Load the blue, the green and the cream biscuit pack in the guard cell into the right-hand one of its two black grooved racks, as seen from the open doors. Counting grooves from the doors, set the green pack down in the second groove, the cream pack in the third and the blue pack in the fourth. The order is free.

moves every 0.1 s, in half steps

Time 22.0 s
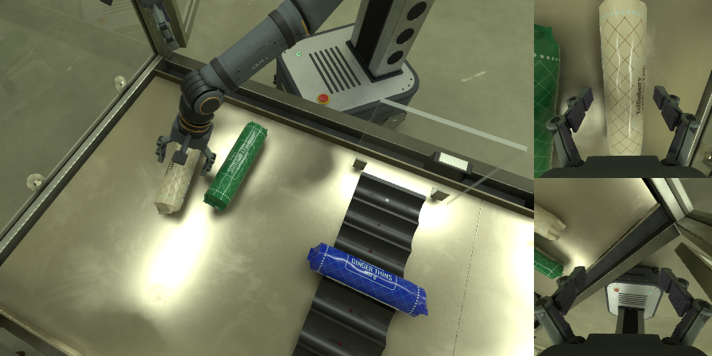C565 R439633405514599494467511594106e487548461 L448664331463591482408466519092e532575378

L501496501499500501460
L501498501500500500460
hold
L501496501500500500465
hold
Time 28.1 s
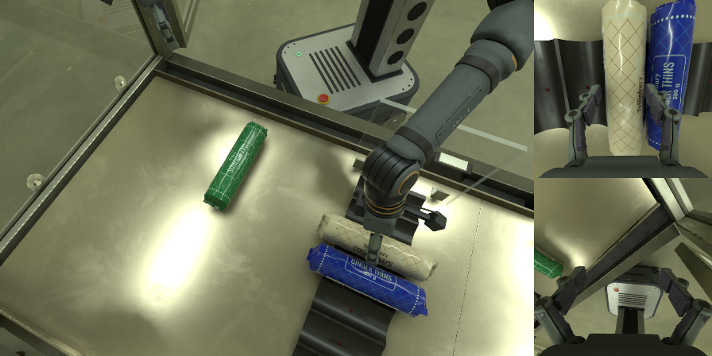C565 R439633405514599494467511594106e487548461 L556661283516595474459483411068e593568353

L498442506500502500500
L489410509500506500500
L476410521503516500500
L456434538506528500500
L439466550508540499524
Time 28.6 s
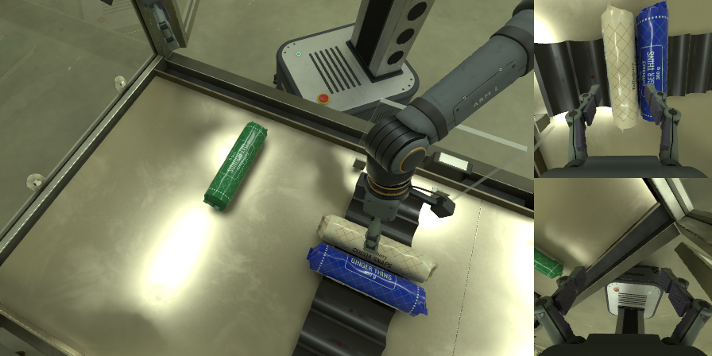C565 R439633405514599494467511594106e487548461 L551647287514595473450484415068e601555347

L431486557508546499500
L427494558508548499500
L426496560508548499500
L426498560507548501500
L424496558506548502500
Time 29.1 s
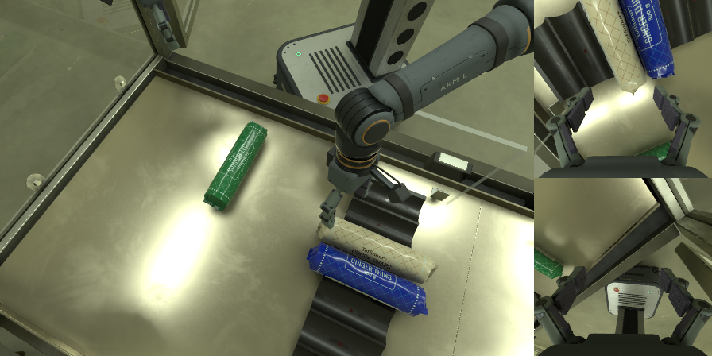C565 R439633405514599494467511594106e487548461 L536646298506597476424488436092e599560349

L427498558504548501500
L426498560504548501500
L426498560504548501500
L426498560503548503500
L424496558500548503500
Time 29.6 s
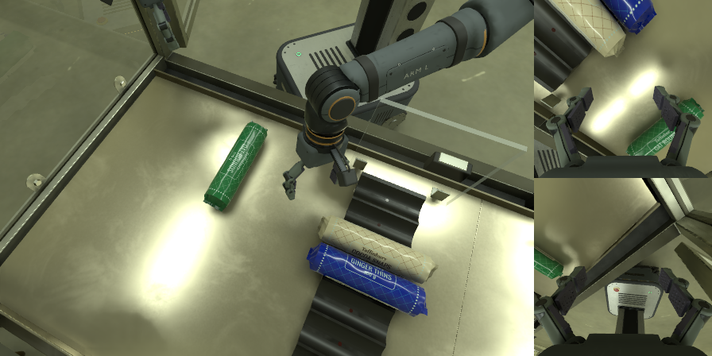C565 R439633405514599494467511594106e487548461 L521646310497598478407489465092e595569355

L424496558500546503500
L426498560500546503500
L426498560500548503500
L426498560497548503500
L424498558496548504500
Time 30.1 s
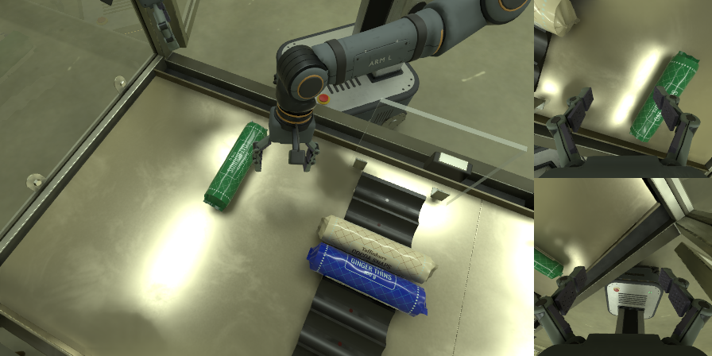C565 R439633405514599494467511594106e487548461 L505646322488597480401488498092e588579363

L424496558495548503500
L423496560495548503500
L423500560495548503500
L424506558493546505500
L432516549495540503500
